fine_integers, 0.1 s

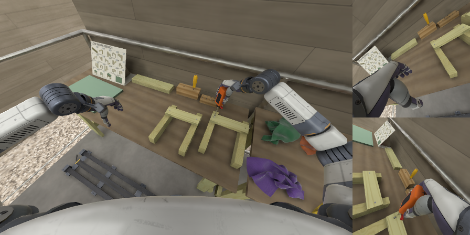R 598 -238 253, 9 18 -98, 94 31 14, 39, tips 10 15 128, 20 69 129, 2 67 124, -10 42 58, -22 41 53. L 469 289 254, 0 0 -100, -97 26 0, 81, tips 15 1 124, 21 -95 125, 4 -95 126, -12 -96 122, -28 -97 106. Base. Head 0 52. Camera 123 1 685, 62 0 -79, 0 -100 0
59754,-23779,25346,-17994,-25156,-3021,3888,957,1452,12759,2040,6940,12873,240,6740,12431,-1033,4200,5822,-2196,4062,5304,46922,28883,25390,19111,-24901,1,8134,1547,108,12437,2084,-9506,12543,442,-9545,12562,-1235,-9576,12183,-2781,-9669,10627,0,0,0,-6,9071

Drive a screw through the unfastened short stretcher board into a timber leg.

59800,-23876,24147,-18018,-25030,-2974,2380,1154,3578,12670,2006,6158,12775,366,5295,11836,-1003,4227,5797,-2171,4062,5303,47097,28828,25321,19103,-24892,-26,8150,1549,128,12433,2064,-9499,12572,444,-9562,12563,-1234,-9509,12182,-2756,-9635,10633,4,6,-1,-29,9071
